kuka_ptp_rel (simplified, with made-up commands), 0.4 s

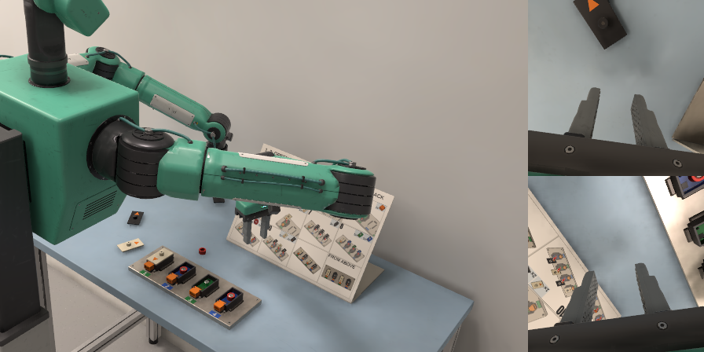R joints 83 55 -109 119 -107 70 -3, 471 -253 126, 1 0 -100, -94 33 -1, 42. L joints 81 13 -108 74 -94 68 -112, 634 25 81, 0 0 -100, 8 -100 0, 35. Torso joints 801. Base. Camera -720 -1057 1126, 72 48 -49, 59 -80 8

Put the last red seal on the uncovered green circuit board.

R: PTP_REL {A1 -3.84, A2 -14.72, A3 0.95, A4 -2.19, A5 -3.26, A6 1.29, A7 21.09}
L: PTP_REL {A1 -2.51, A2 -2.88, A3 1.21, A4 -14.86, A5 3.09, A6 -0.16, A7 -26.34}
